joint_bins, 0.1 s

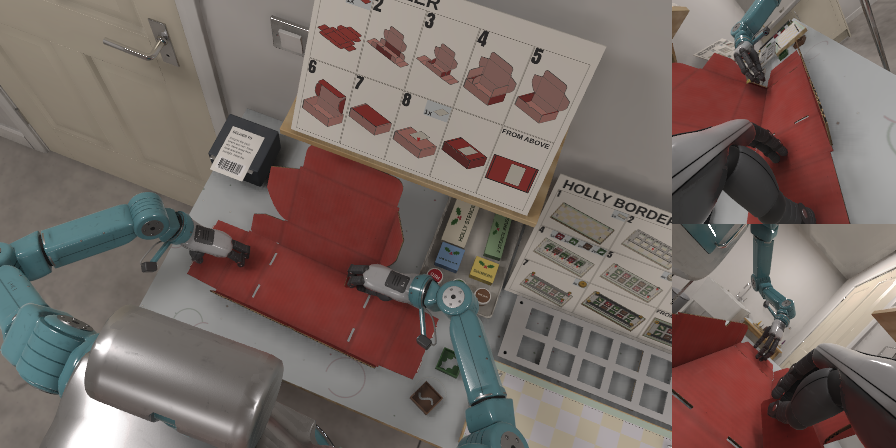R joints 44 38 -57 85 121 -53 -82, 440 -66 917, 0 53 -85, -1 85 53, 4, tips 15 37 124, 21 57 125, 5 56 125. L joints 22 59 -39 116 73 -53 -31, 375 223 877, 1 0 -100, -41 91 0, 72, tips 15 -3 125, 21 -91 125, 4 -91 125. Torso joints 361. Base. Camera 24 -215 2281, 35 17 -92, 44 -90 0

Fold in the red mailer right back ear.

125 134 131 132 130 126 126 12 128 128 128 128 128 128 127 128 128 128 128 128 128 128 128 128 190 128 128 128 128 128 128 128 128 128 128 128 128 128
